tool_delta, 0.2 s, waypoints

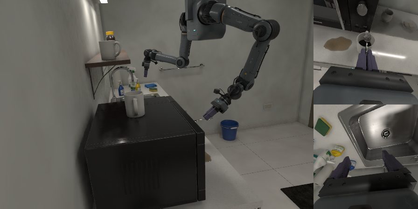R -138 346 2118, -23 96 17, 2 18 -98, 94. L 245 456 1146, -79 60 -13, -17 0 99, 7. Base. Camera 1509, -2 30 95, 100 8 0

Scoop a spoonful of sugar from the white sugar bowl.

R500500500 L500500500500500500493 B500500500
